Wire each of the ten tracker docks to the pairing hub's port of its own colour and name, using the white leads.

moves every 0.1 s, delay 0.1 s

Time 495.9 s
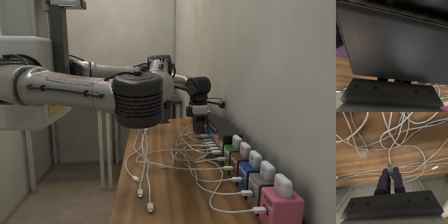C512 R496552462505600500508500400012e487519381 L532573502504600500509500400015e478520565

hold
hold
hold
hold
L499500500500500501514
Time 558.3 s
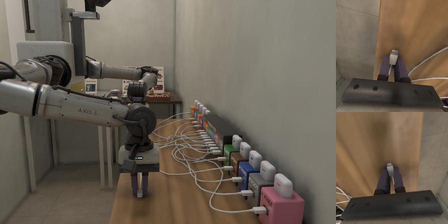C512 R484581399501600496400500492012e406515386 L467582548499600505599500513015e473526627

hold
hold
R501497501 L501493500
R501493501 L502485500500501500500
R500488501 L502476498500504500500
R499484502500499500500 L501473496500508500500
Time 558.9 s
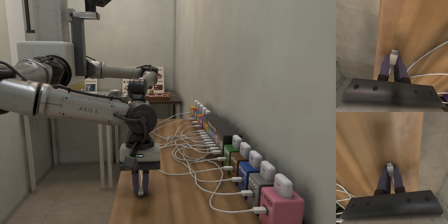C512 R484578400501600495400500492012e406515386 L467576548499600505599500511015e474523627

R500480503500494500500 L501471494500514500500e503478493
R500477504500489500500e498498500 L504472493500517500500e503477492
R501474506500486500500e498500500 L512476489500519500500
R499474511500484501500e498501499 L518483485500519500500
R499475518500483500500e500498499 L523489482500519500500
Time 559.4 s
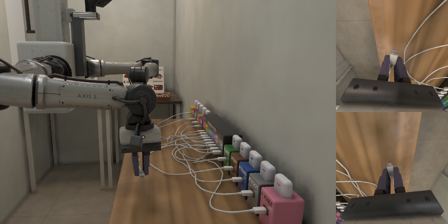C512 R484566403502600496404500473012e404513386 L472563543501600505598500481015e475513622

R499481524500483500500e503500500 L525496481500519500500
R499488529500483500500 L525499482500519500500
R498492532500483500500 L525500482500519499500
R499494533500483500500 L525501481500519499500
R500495532500483501500 L525501481500519499500
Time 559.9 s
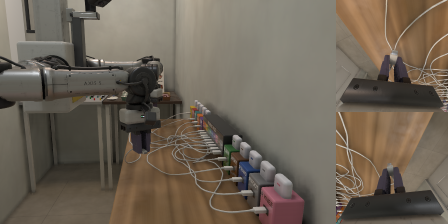C512 R483559418503600496417500444012e407514386 L485562533503600505585500448015e478513612

R500495532500484501500 L525500482500519500500
R499494533501483500500 L526499483499519500500
R498495533501483500500 L526499483499519500500
R498495533500483500500 L525500482500519499500
R499495534500483500500 L525500482500519499500
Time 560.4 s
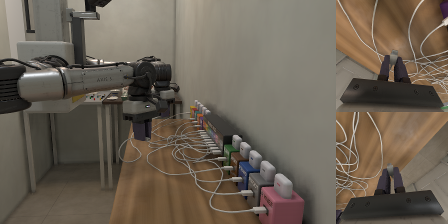C512 R483556436504600497439500421012e415516388 L499562523504600503562500422015e479513602

R499494535500483500500e522501505 L526500483500519499500
R499495535501483500500e523500506 L526500483500519500500
R499496533501483500500e523499507 L525500482500519500500
R498497531500483500500e523502508 L525502482499519500500
R498496530500483500500 L525503483499519499500
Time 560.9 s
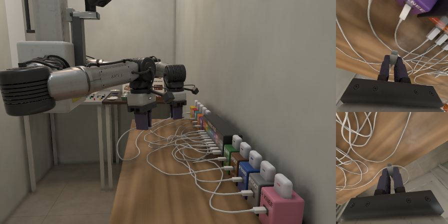C512 R482554453505600498466500406012e427517391 L513562514504600501531500405015e479513589

R498497528500484501500 L525508486500518499500
R498496525500483500500 L524512489500515499500
R499497520500483500500 L520517493500510500500
R499498517501484500500 L516518496500505500500
R499499512501486500500 L511515499
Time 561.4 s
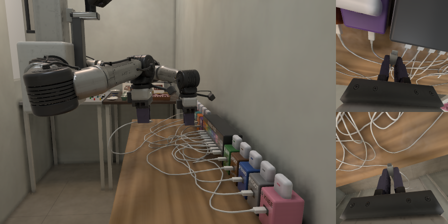C512 R481552466505600500496500400012e437518396 L524569509505600500509500400015e477518577

R499499509500488500500 L507510500
R500499505500493500500
R500500502 L501501500
hold
hold
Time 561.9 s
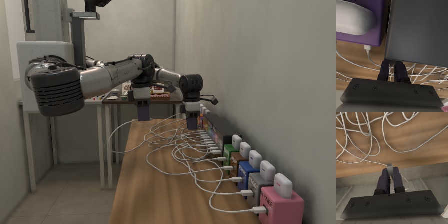C512 R481552468505600501508500400012e439518397 L526571509505600500509500400015e477519576

hold
hold
hold
hold
hold
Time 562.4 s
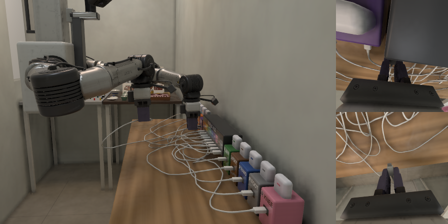C512 R480552468505600501508500400012e439518397 L526571509505600500509500400015e477519576

hold
hold
L502502500
L505503499
L507504499
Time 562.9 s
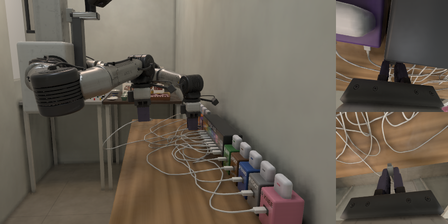C512 R480552468505600501508500400012e439518397 L527572509505600500509500400015e476520575

L507504500
L506503501
L505502500
L505500500
L506500500
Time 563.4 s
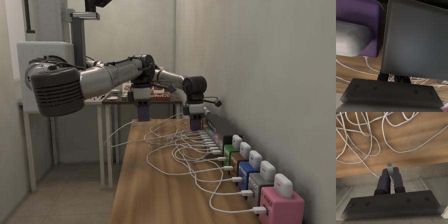C512 R480552468505600501508500400012e439518397 L530573509505600500509500400015e476520572

L508500501
L509500500500501499500
R502499499 L510500501
L509499501
hold
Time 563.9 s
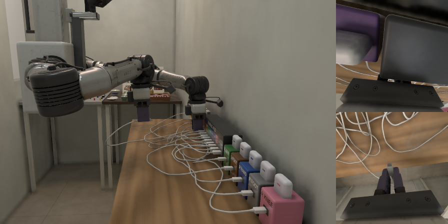C512 R480552468505600501508501400012e439518397 L531573509504600501508500400015e475520569

hold
L504500499
L501501499
L500501499
hold
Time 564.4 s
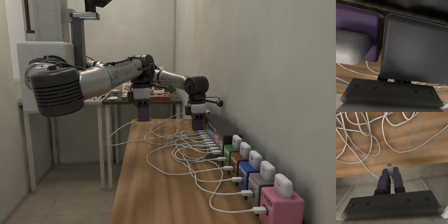C512 R481552468505600501508501400012e439518397 L532573509505600501508500400015e475520571

hold
L500500500
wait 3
L500500499500500500515
L500500499500500500506
hold
hold
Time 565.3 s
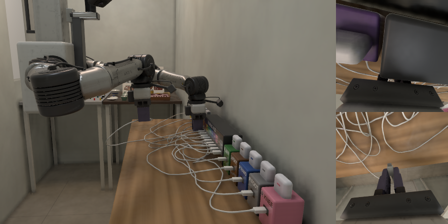C512 R481552468505600501508501400012e439518397 L531573509505600501508500400022e475520571

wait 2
L500500500
hold
L500499500
L499493500
L498485500
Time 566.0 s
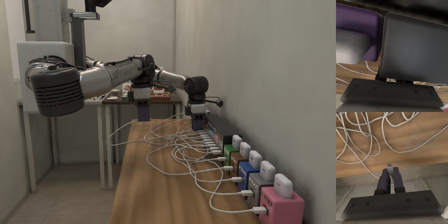C512 R481552468505600501508501400012e439518397 L531573509505600501508500400021e475520571

R502500505 L495476503
R506501512 L492470508
R509503523 L487473522
R510505532 L482480536
R512505542 L479488546
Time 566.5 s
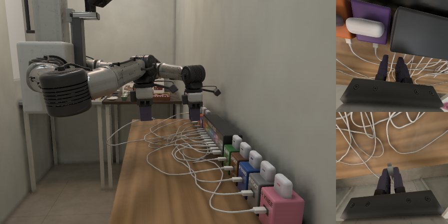C512 R483552474505600501507500400012e448520403 L527560515506600500508500400021e479512586

R514504548 L479493550
R517503549 L478495550
R518503549 L477495549500500501540
R517504549e536502544 L477495548500500501540
R517505549e533499546 L476495548500500501540
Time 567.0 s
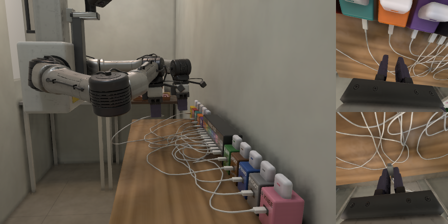C512 R491555500505600501508500400012e470522424 L515556540506600500508500400021e477510617

R518505549 L475495548500500501540
R517505549 L476495549500500501540
R516504550 L476495550500500501540
R516503550 L476495550500499501540
R517503550 L476494550500499500539
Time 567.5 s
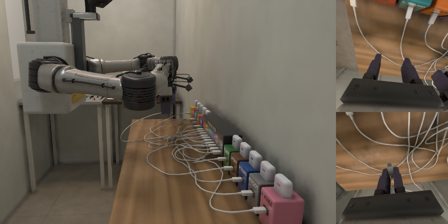C512 R500557526505600501507500400012e483523449 L502553566506600500508499400059e466509644

R517504549 L477494551
R517505549 L477495551
R518504550 L477496550e463498541
R518504549 L477494549501500501500e461496538
R519505548 L477493548e459497535
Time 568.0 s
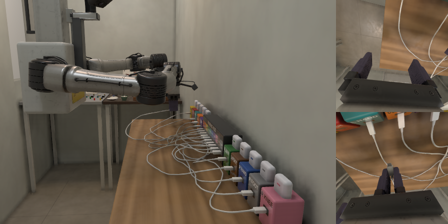C512 R509559553504600500508500400012e488523476 L489550592506600500509499400093e447508667

R519511542 L479495544e460499530
R519516535 L482496538
R519520524 L487497529
R518520513 L491497520
R514516505 L496499510
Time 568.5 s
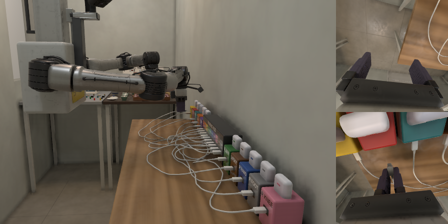C512 R518567572504600501507500400012e486526496 L480548612505600500508500400094e429509679

R508511500 L499500503
R504506500
hold
R500500500
hold
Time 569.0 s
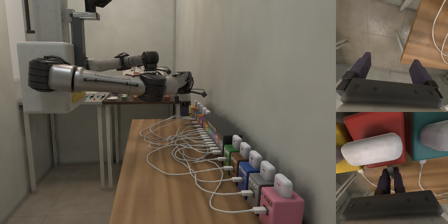C512 R522571572505600501508500400012e485527497 L479547614505600501509500400094e428509679

hold
hold
hold
R503500500499500500500
R505500501
R506501501
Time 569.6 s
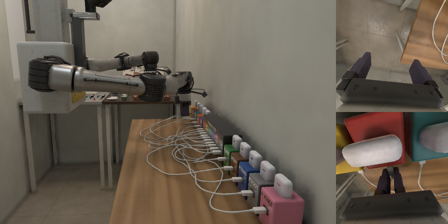C512 R523571572505600500508500400012e485527498 L479547614505600501509500400094e428509679

R506503501
R505503500
R505502500
R505500500
R506499500
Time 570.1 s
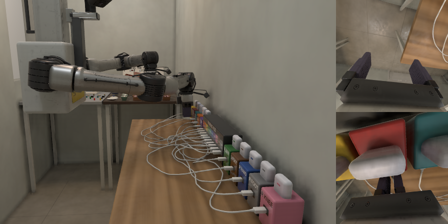C512 R525572573505600500508500400012e485527500 L479547614505600501509500400094e428509679

R507499500
R508499500
R509499500
R510498500
hold
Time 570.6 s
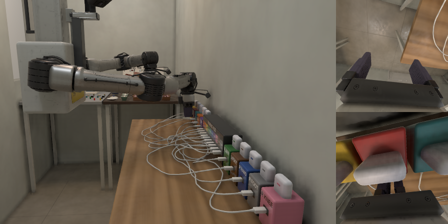C512 R526572573504600500508499400012e485527502 L478548613505600501509500400094e428509679

R507498500
R504499500
R500499500
hold
hold
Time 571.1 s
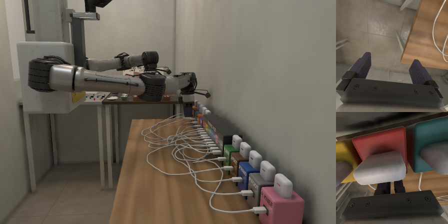C512 R526572573505600500508500400012e485527501 L479547614505600501509500400094e428509679

R500499500
hold
R499499500500500500514
R499499500500500500508
hold
hold
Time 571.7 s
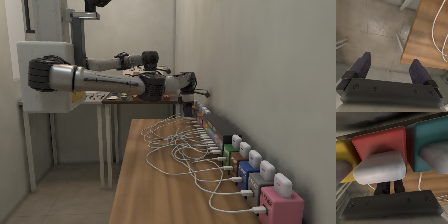C512 R526572573505600500508500400019e485527500 L479547614505600501509500400094e428509679

hold
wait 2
R500500500
R500498500e500495498
R499491499
R498484498500500500505
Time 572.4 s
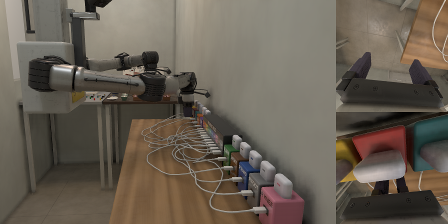C512 R526571573505600500508500400020e485525500 L479547614505600501509500400094e428508679

R496476495
R493472488
R491475473
R490483459500500501497
R492491450e503499447
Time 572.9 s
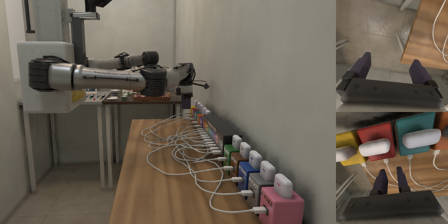C512 R522559565505600500508500400025e488521487 L479547614505600501509500400094e428509679

R495497447500500502500e501499449
R500499447500500502507
R503500447
R504500446499500501500
R503501447499500502500
